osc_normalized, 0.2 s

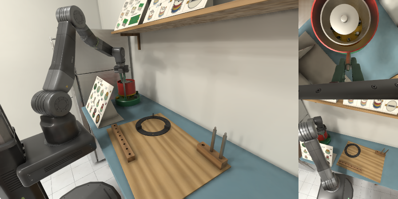R 596 217 241, 12 12 -99, 70 -72 0, 13. Base. Camera -14 -732 520, 63 67 -39, 72 -70 -4

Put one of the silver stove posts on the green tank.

[-0.002, 0.002, -0.027, 0.010, -0.004, 0.000, 0.87, 0.000, 0.000, 0.000]
